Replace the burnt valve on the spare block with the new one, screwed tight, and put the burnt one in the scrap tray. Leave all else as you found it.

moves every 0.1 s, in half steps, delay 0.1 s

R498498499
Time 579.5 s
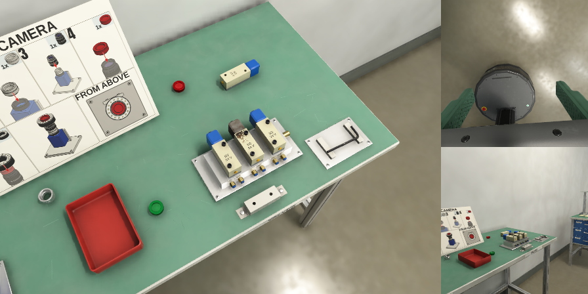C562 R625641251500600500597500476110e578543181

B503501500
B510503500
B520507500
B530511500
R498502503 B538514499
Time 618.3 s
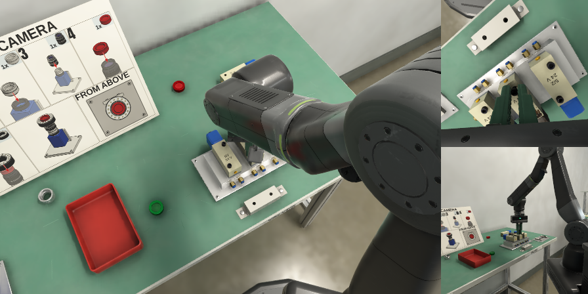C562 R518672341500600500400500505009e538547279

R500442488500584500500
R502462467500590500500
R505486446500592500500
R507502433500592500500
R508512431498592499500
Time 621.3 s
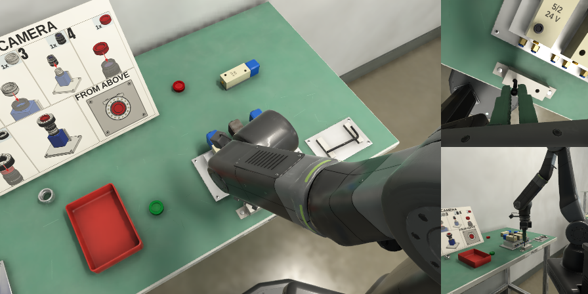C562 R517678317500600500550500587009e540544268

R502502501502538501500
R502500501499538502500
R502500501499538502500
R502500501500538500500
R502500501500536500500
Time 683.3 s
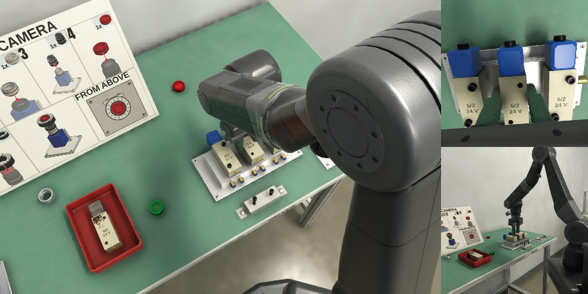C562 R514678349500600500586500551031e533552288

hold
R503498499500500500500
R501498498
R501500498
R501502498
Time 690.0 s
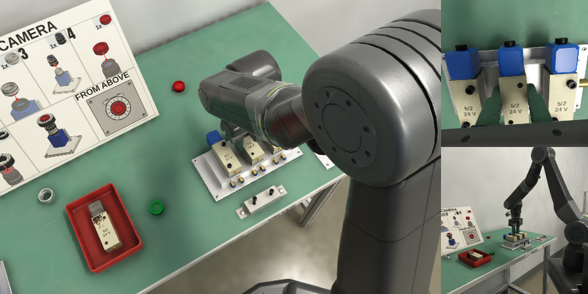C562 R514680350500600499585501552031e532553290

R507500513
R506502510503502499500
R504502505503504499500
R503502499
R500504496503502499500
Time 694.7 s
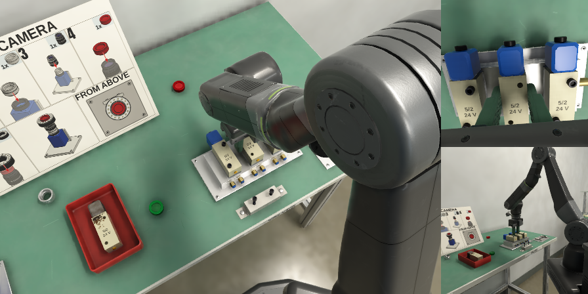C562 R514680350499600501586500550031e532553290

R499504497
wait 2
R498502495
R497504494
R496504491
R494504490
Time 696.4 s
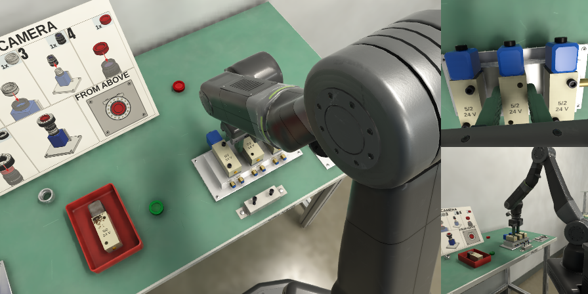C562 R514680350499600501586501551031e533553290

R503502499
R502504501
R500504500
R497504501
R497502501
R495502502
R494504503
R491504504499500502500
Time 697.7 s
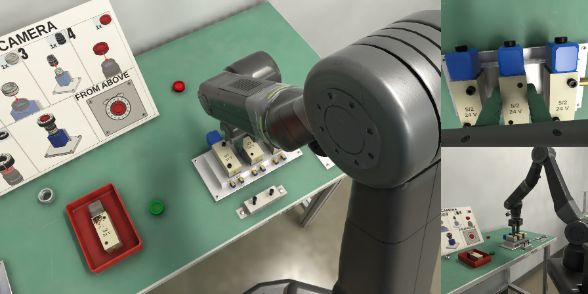C562 R514680350500600500586500550031e532553290

R504502497
R504502497
R506502497500498500500
R506504497
R504504497
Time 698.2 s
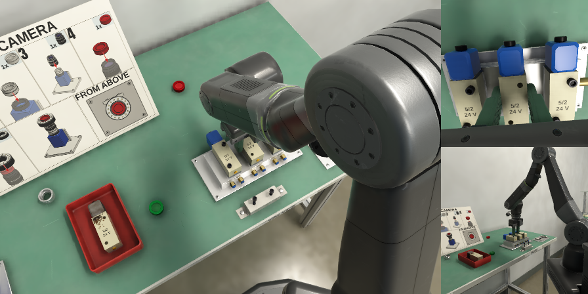C562 R514680350499600501586501551031e533553289

hold
R503504499
hold
R502504501
R503504504
R502502505
R502504505
R502504508500498500500
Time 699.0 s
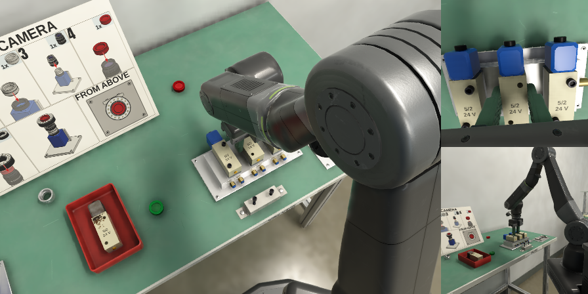C562 R514680350499600501586501551031e533553290

R504504509
R503502511
R503502511500500500500
R502504505501502498500
R501504503501504498500
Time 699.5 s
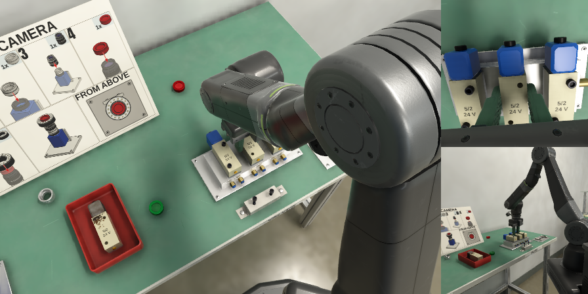C562 R514680350498600500586502551031e533553290

R501502498
R500502496
R501502494
R501504494500498500500
hold
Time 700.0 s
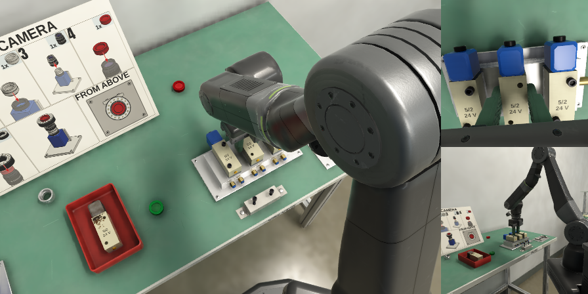C562 R514680350499600501587500549031e533553289

hold
R501502498
R504504497
R505504498
R504504500
R506504501
R509504500
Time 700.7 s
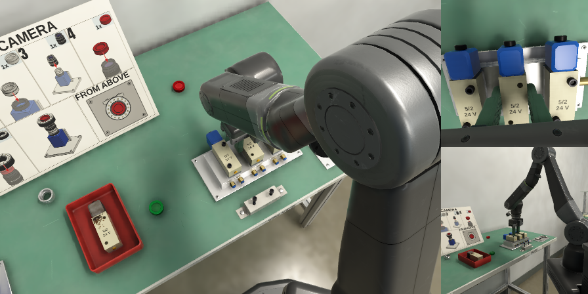C562 R514680350499600501587501550031e533553289

R509504500
hold
R509504500
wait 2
R507504499501500498514
R507502499
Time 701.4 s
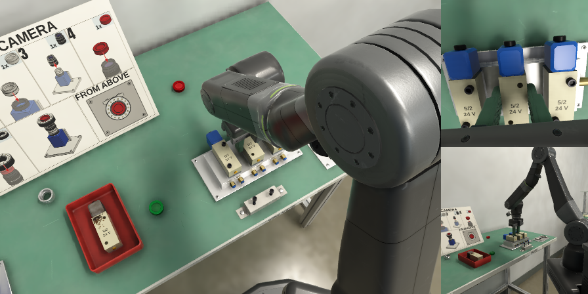C562 R514680350498600500587501550031e533553290

R507494499
R507484499
R507460499
R501444494500496500494
R500446466500478500500
R506458435501460498486
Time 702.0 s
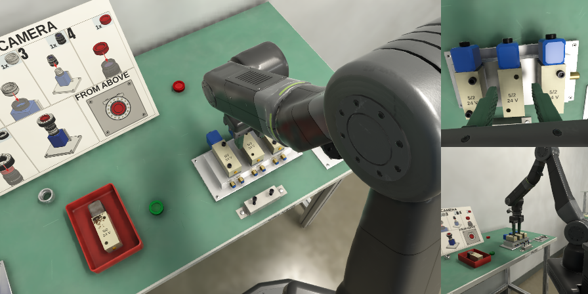C562 R515672349498600500586501551045e536550285

R511478413501444498500
R513498405499436497492
R512510404499434497500
R509516409500440500500
R506534435500458500500
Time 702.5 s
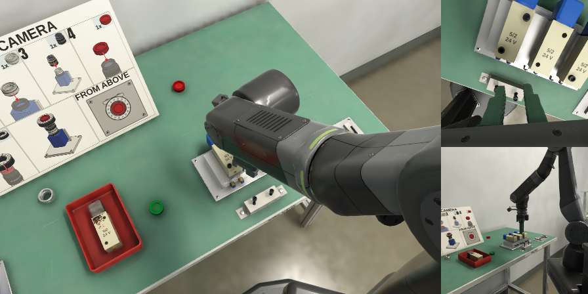C562 R518668327500600500549499587023e543543267

R504552468498478499500
R501550489498492499500
R501538498500498500503
R501518498
R501504498
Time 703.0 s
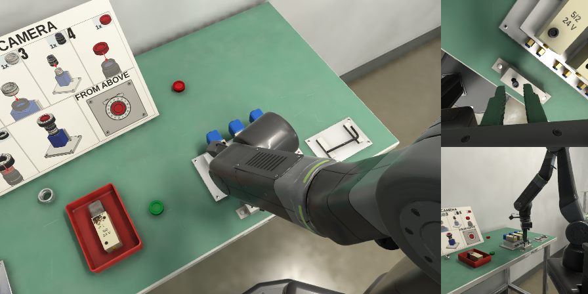C562 R518679318501600500529499596023e539544269

R503500499500500500496
hold
hold
R500498500500500500506
hold
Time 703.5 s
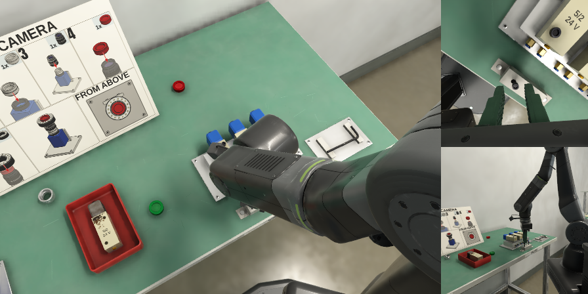C562 R518680318501600500529499596022e538545270

R501500498
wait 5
R502500501
hold
R502500501
hold
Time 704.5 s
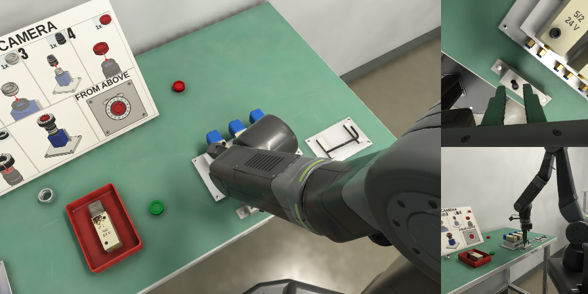C562 R518680318501600500529499596022e538545270

hold
R501506498498502499500
R499514497497502496500
R499514497
R501510498
R501506498
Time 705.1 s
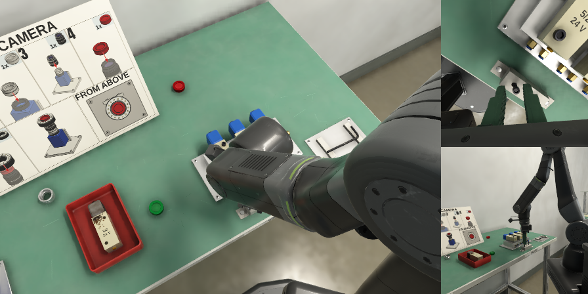C562 R518683318503600499530500596022e536546272

hold
hold
R503500499500500500478
hold
hold
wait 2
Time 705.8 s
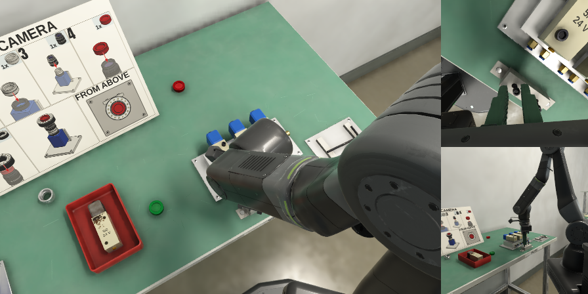C562 R518684317503600499530500596009e535546273

hold
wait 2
R501468498500492500500
R503436499499484502500
R504414502501476503500
R501408514501470503500
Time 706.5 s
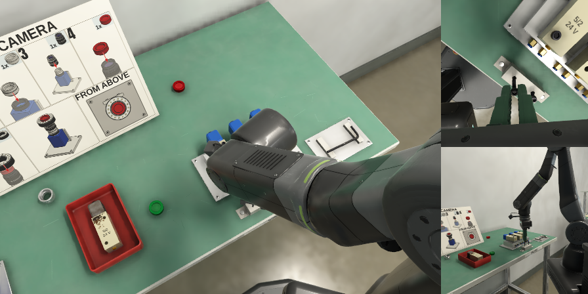C562 R518674317502600499521500598008e540544268

R499428547499468502500
R498456579499468502500
R498484583500472500500
R498500570502478501500
R499512547502484501500
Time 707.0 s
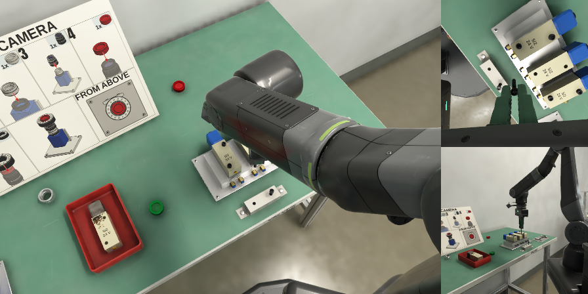C562 R518661335500600499491501600008e544543269

R501518528502488501500
R502512513
hold
hold
hold
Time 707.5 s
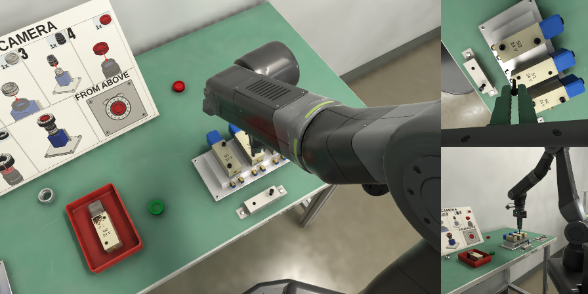C562 R518663339500600500486500599008e542545273

R500500500
R501502503
R500504504
R500504504
R500502504
R500502504
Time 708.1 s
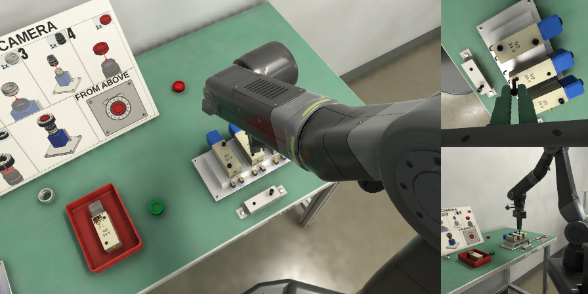C562 R517664340500600500486500599008e541545274

R501504503500492500500
R502506501500476500500
R501504498500466500500
R501502498500462500500
R501500498500462500500
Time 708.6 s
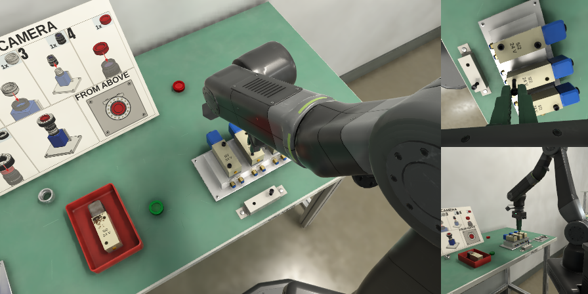C562 R517666341500600500471500596008e540546276

R501500498500462500500
R503500499500462500500
R502500501500464500500
R502500501500464500500
R503500499500462500500
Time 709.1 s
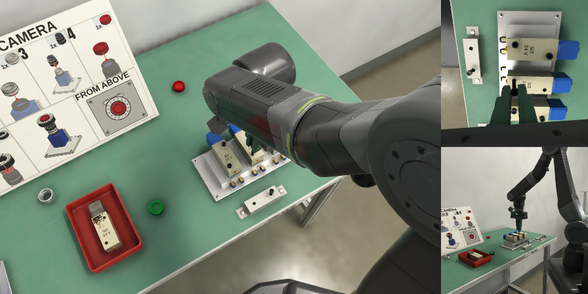C562 R517666341500600500436500577008e540546276

R503500499500462500500
R503502499500464500500
R503506499500464500500
R501508498500462500500
R501508498500462500500
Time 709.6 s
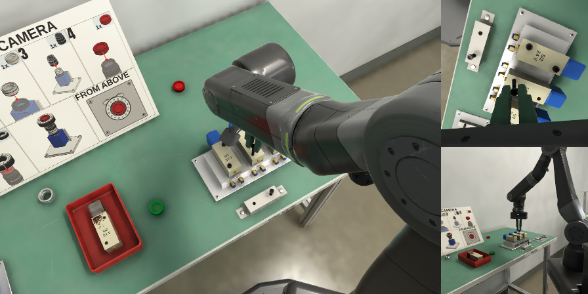C562 R517667341500600500415501552008e539546277

R501508498500464500500
R501508498500464500500
R501510498500462500500
R503510499500462500500
R503510499500464500500
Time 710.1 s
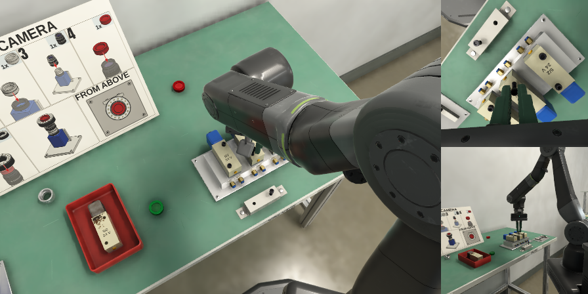C562 R517670341501600500402501518008e538547278

R503510499501464503500
R504510497502462501500
R502508496500462500500
R501508498500464500500
R501508498500472500500
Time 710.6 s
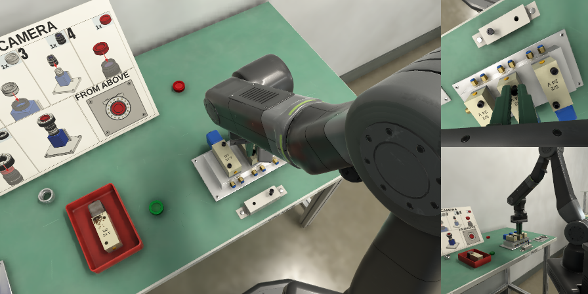C562 R517673341500600500402500482008e537548280

R501508498500484500500
R502506501
hold
hold
R503502499500550500500
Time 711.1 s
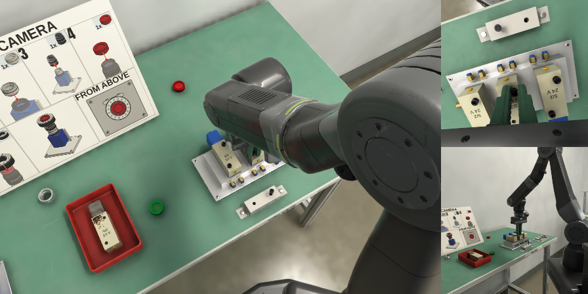C562 R517674341500600500405500468008e537548281

R501500498500600500500
R501500498500616500500
R501500498500616500500
R501500498500616500500
R502500496500616500500
